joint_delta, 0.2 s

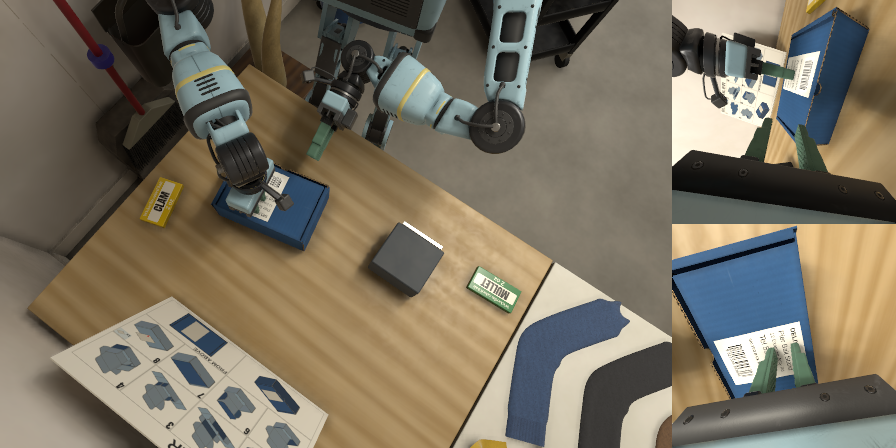R joints 93 5 -89 56 78 -81 -39, 576 -29 889, 3 0 -100, 100 1 3, 20. L joints 76 24 -105 123 -16 -98 9, 439 44 934, 93 -8 -36, -35 3 -93, 33. Torso joints 481. Base. Camera 803 209 1766, -27 -7 -96, -39 92 4

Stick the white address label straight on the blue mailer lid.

R498500499498498504499499 L525601493569509568486500 B500500500
